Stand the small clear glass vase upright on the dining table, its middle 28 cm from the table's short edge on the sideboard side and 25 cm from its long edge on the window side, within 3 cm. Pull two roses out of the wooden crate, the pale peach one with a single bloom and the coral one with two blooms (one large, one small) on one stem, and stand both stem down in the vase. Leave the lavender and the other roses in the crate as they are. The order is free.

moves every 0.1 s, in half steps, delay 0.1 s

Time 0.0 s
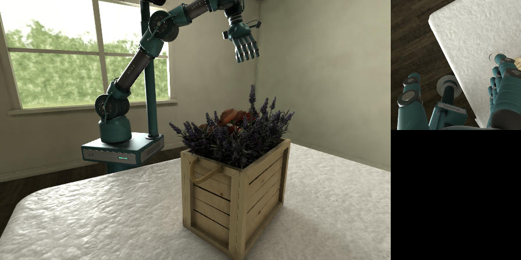C515 R557477489527596501509499400126t500424645i535574647m512574647r488574647l465574647

hold
Ri500503499l500503499
Ri500511495l500511495
Ri500517491l500517491
Ri500521487l500521487
Ri500516489l500516489
Ri500511492l500511492
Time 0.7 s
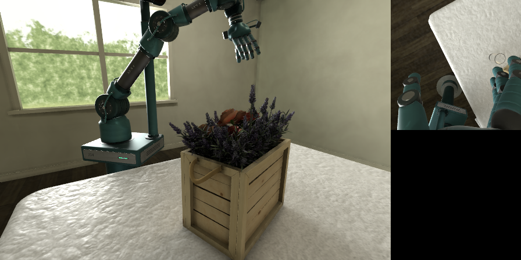C515 R557477489527596501509499400126t500424644i535595635m512574647r488574647l465595635

Ri500507495l500507495
Ri500505496l500505496
Ri500502498l500502498
R501502498500502500500t500504500m500496500r500496500
R504506495501504503500t500507500m500493500r500493500
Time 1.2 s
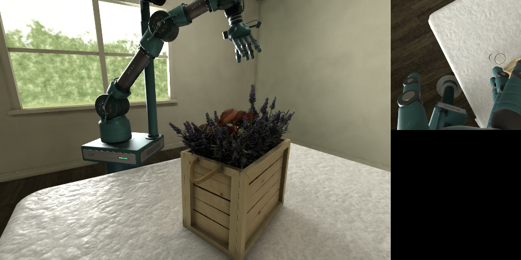C515 R557477489527596501508499400126t500426645i535599632m512571647r488571647l465599632

R506514489502510505500t500510500m500491500r500491500
R510522485504516506500t500510500m500490500r500490500
R514534473505524508500t500509499m500490499r500490499
R517544466508530512500t500508499m500491499r500491499
R517550460510534512500t500507500m500497500r500497500
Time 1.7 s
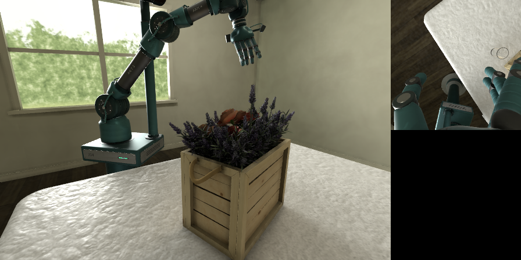C515 R559484485521598501493503400101t500438645i535598633m512557646r488557646l465598633

R518554458511536511500t500502500m500499500r500499500
R516552457511534506500t500504501i500503498m500492501r500492501l500503498
R514546463511530504500t500498499i500504496m500498500r500498500l500504496
R509540465509528504500t500501499
R508544462508530501500t500502500m500501500r500501500
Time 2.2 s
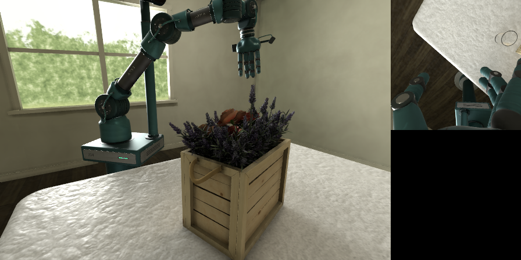C515 R563496475516599506466511407095t500440645i535601630m512553647r488553647l465601630

R507554453509534499500t500511500i500498502m500492500r500492500l500498502
R506564449507538494500t500502500i500501499m500501500r500501500l500501499
R500568442502542490500t500501500
R497576433497544490500
R496568443493540491500
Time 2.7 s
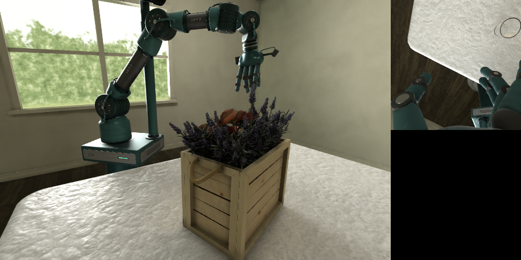C515 R564513462522598505437518424092t500444645i535602629m512553647r488553647l465602629

R494566447488538491500
R494566448486538493500
R492566448482538496500
R490566447480538497500
R489566449477536498500
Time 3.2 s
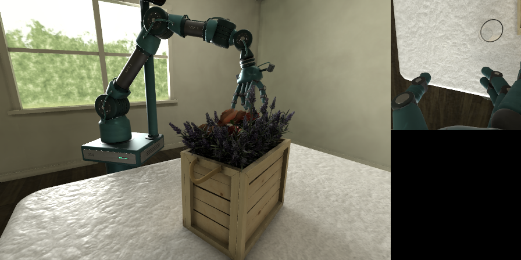C515 R563528449525596488419514443092t500444645i535603629m512554647r488554647l465603629

R489564451477536500500
R489564451476536502500
R489564451476536502500
R488560453477534504500
R489556455477530504500
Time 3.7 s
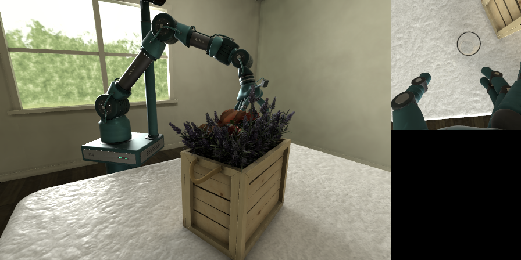C515 R560543436517592465405505468092t500444645i535603629m512554647r488554647l465603629

R491548462480526503500
R490540469484522503500
R494528476489516502500
R495520485492510504500
R498510493495506502500
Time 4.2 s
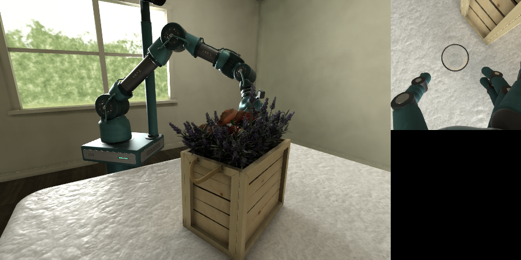C515 R558552429508587452401500484092t500444645i535603629m512554647r488554647l465603629

R499504497
hold
hold
R502502501t500501500
R503512497t500503500m500497500r500497500
R504526491t500505500i500499501l500499501
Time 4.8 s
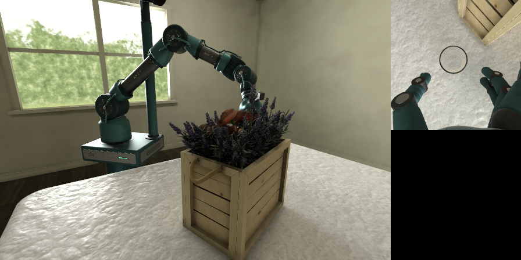C515 R558553428507587451401500485091t500444645i535603629m512553647r488553647l465603629

R506550479t500501500i500500501m500499500r500499500l500500501
R509568469t500503500m500497500r500497500
R510578463m500496500r500496500
R508574462t500505500m500495500r500495500
R505558470t500507500m500495500r500495500
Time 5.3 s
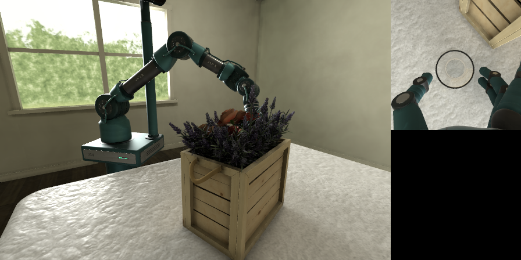C515 R560569421507587451401500485083t500448645i535603629m512548647r488548647l465603629

R501538479t500503500m500495500r500495500
R502518490m500495500r500495500
Rt500502500
Rt500503500
Rt500504500m500497500r500497500
R500500500t500504500m500495500r500495500
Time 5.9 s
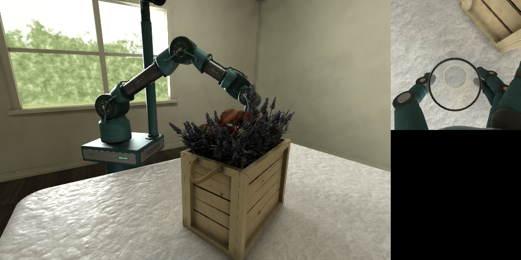C515 R560574419507587451401500485072t500452645i535602629m512542647r488542647l465602629

Rm500495500r500495500
Rt500503500m500495500r500495500
Rt500504500m500495500r500495500
Rm500495500r500495500
Rt500504500m500495500r500495500
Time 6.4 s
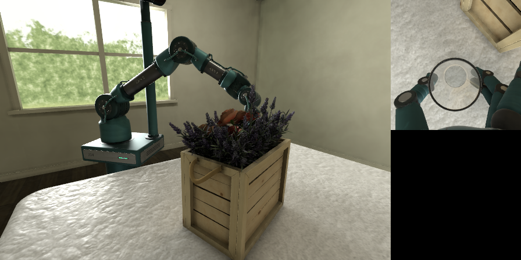C515 R560574419507587451401500485060t500456645i535602629m512535647r488535647l465602629

Rt500504500m500495500r500495500
Rt500504500m500495500r500499500
Rt500504500m500495500
Rt500500499m500495500
Rt500505499i500499501m500496499r500495499l500499501
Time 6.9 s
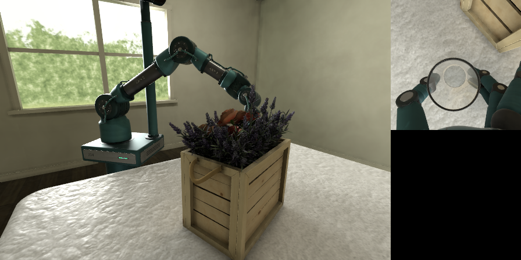C515 R560574419507587451401500485054t500459645i535602629m512530647r488533647l465602629

Rt500512498i500496504m500491498r500490498l500496504
Rt500519497i500494505m500487497r500485497l500494505
Ri500493506m500487496r500487497l500493506
Rt500518496i500493506m500485496r500485497l500493506
Ri500495504l500495504
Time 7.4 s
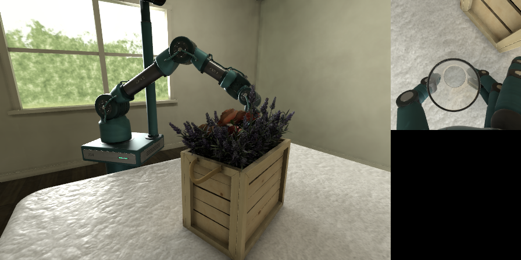C515 R560574419507587451401500485050t500462644i535594636m512528647r488531646l465594636

Ri500496503l500496503
Ri500497502l500497502
hold
R500492500
R500480500i500499501l500499501
R494460504500498500500
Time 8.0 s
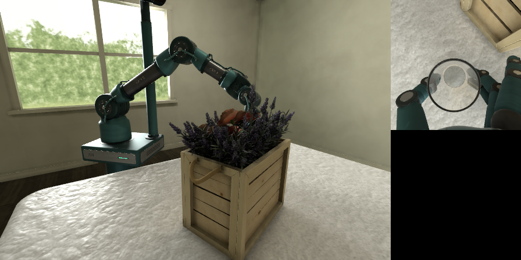C515 R560573419507587451401500485050t500462644i535589640m512528647r488531647l465589640

R482440513500496500500
R456440526500492500500
R423462540500486500500
R397484540500480500500
R384496531500478500500
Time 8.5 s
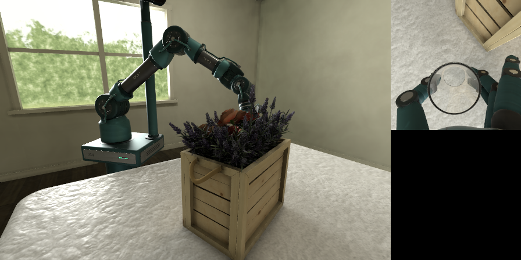C515 R550563424511587451402500478049t500462644i535587641m512528646r488531647l465587641

R381498511500478500500
R383500492502476501500
R388500469502474501500
R391498448502472501500
R401498435502474501500
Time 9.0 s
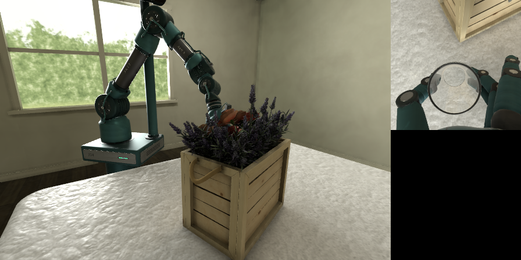C515 R522563423521587455409500458049t500462644i535587641m512528646r488531647l465587641

R403498427500474500500
R405500424500476500500
R404498426500480500500
R403498429
R401498433501502503500
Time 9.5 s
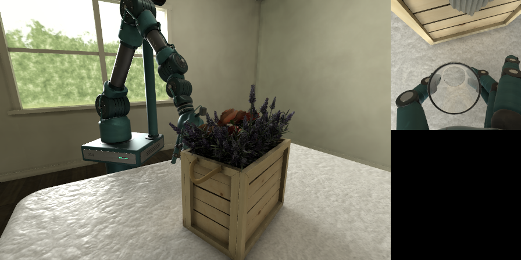C515 R496563403530587460420500440049t500462644i535587641m512528646r488531647l465587641

R401500435501512503500
R400498437500516500500
R399498439500516500500
R397500440500516500500
R397500440500516500500
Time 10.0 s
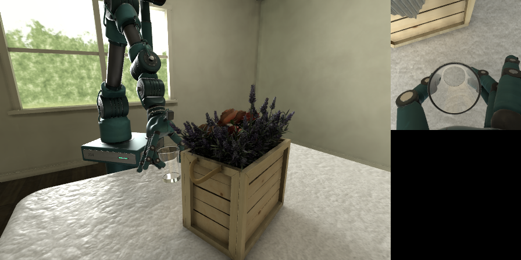C515 R474563389525587458414500449049t500462644i535587641m512528646r488531647l465587641

R395500444500516500500
R401504446499516502500
R409516451499516502500
R431532461499512502500
R455546477
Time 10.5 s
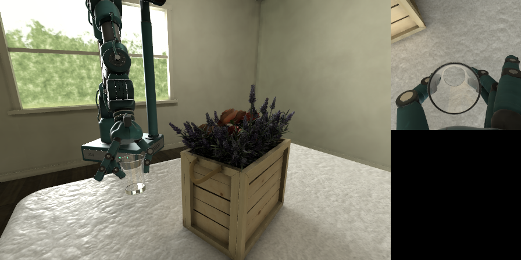C515 R450565375520587455408500460049t500462644i535587641m512528646r488531647l465587641

R480550490t500517497r500484496
R493540497
R498524499
R500510500
hold
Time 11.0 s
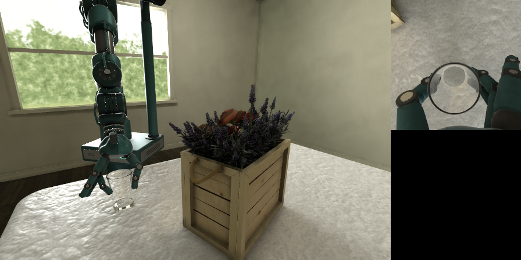C515 R446574373519587454408499462049t500462644i535587641m512528646r488531647l465587641

hold
R499502502501500498500t500509499m500493498r500492498
Rt500499500i500501500m500499500r500499500l500501500
R500502500m500501500r500501500
hold
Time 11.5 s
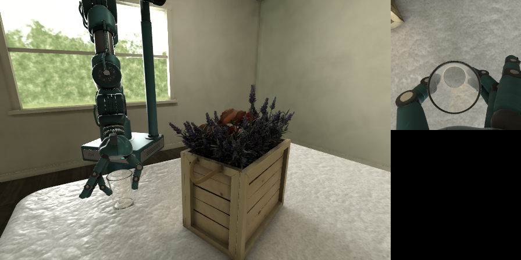C515 R446574373519587455408500462052t500460644i535587641m512529647r488532647l465587641

Rt500499500m500501500r500501500
Ri500499501m500501500r500501500l500499501
Rt500495500i500499501m500505500r500505500l500499501
Rt500491500i500507495m500512500r500510500l500507495
Rt500488500i500511492m500515500r500512500l500511492
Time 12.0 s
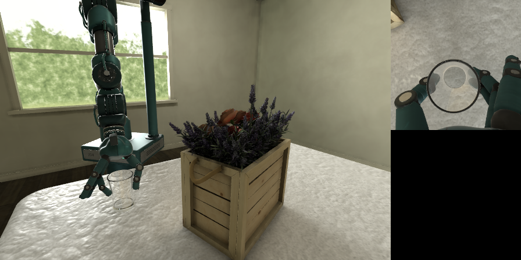C515 R446574373519587455408500462061t500457644i535589640m512534647r488537647l465589640

Ri500508494m500513500r500510500l500508494
Rt500495500
Rt500499500i500505496l500505496
R500494500t500499500i500507494m500503500r500503500l500507494
R499482502t500498500m500503500r500504500
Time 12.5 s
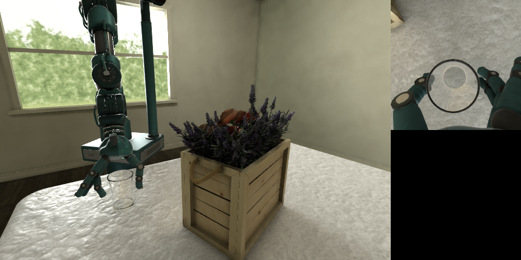C515 R446574373519587455408500462080t500449644i535599632m512547647r488547647l465599632

R499458504m500503500r500503500
R499430504
R503406503t500499500
R511392500497496501500
R528394493496488505500
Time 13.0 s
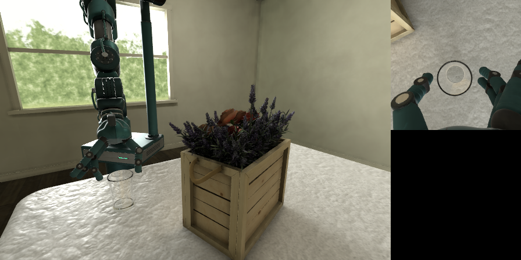C515 R447556374519587454408500461083t500448644i535601630m512550647r488549647l465601630

R551406489493478508500
R571416488491472512500t500504500m500497500r500497500
R582420492491470512500t500508500m500494500r500493500
R587418496492472510500t500511500m500491500r500490500
R586420498492472510500t500510500m500489500r500489500
